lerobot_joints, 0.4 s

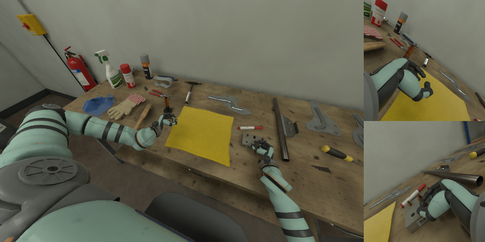R joints 4 22 -21 106 -12 -33 130, 513 -173 187, 67 68 -29, 71 -70 0, 0, tips 15 30 90, 16 45 92, 5 37 55. L joints 44 74 -83 124 -22 -63 -139, 466 217 254, 62 -76 -20, -75 -65 11, 6, tips 14 -26 91, 15 -52 92, 6 -37 62. Torso joints 327. Base. Head 22 46. Camera 92 31 707, 61 26 -75, 37 -93 -2
{"right_j1.pos": 3.8, "right_j2.pos": 22.1, "right_j3.pos": -20.6, "right_j4.pos": 105.6, "right_j5.pos": -11.7, "right_j6.pos": -32.9, "right_j7.pos": 130.3, "right_grip.pos": 0, "right_thumb_x.pos": 14.9, "right_thumb_y.pos": 30.2, "right_thumb_z.pos": 90.4, "right_index_x.pos": 16.1, "right_index_y.pos": 45.1, "right_index_z.pos": 91.5, "right_middle_x.pos": 5.0, "right_middle_y.pos": 37.2, "right_middle_z.pos": 54.5, "left_j1.pos": 43.9, "left_j2.pos": 74.4, "left_j3.pos": -82.6, "left_j4.pos": 124.2, "left_j5.pos": -22.4, "left_j6.pos": -63.4, "left_j7.pos": -138.6, "left_grip.pos": 7, "left_thumb_x.pos": 14.4, "left_thumb_y.pos": -26.3, "left_thumb_z.pos": 91.0, "left_index_x.pos": 15.0, "left_index_y.pos": -52.3, "left_index_z.pos": 91.8, "left_middle_x.pos": 5.5, "left_middle_y.pos": -37.0, "left_middle_z.pos": 62.3, "t1.pos": 326.8, "forward.pos": 0.0, "left.pos": 0.0, "turn_left.pos": 0.0, "pan.pos": 21.9, "tilt.pos": 46.0}

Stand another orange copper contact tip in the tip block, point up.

{"right_j1.pos": 3.8, "right_j2.pos": 22.1, "right_j3.pos": -20.6, "right_j4.pos": 105.7, "right_j5.pos": -11.7, "right_j6.pos": -32.9, "right_j7.pos": 130.3, "right_grip.pos": 10, "right_thumb_x.pos": 14.8, "right_thumb_y.pos": 22.9, "right_thumb_z.pos": 90.4, "right_index_x.pos": 15.1, "right_index_y.pos": 54.4, "right_index_z.pos": 91.3, "right_middle_x.pos": 5.0, "right_middle_y.pos": 37.2, "right_middle_z.pos": 56.6, "left_j1.pos": 43.9, "left_j2.pos": 74.4, "left_j3.pos": -82.6, "left_j4.pos": 124.3, "left_j5.pos": -22.4, "left_j6.pos": -63.4, "left_j7.pos": -138.6, "left_grip.pos": 7, "left_thumb_x.pos": 14.5, "left_thumb_y.pos": -26.4, "left_thumb_z.pos": 91.0, "left_index_x.pos": 15.0, "left_index_y.pos": -52.3, "left_index_z.pos": 91.8, "left_middle_x.pos": 5.5, "left_middle_y.pos": -37.1, "left_middle_z.pos": 61.6, "t1.pos": 326.8, "forward.pos": 0.0, "left.pos": 0.2, "turn_left.pos": 0.0, "pan.pos": 21.8, "tilt.pos": 46.0}
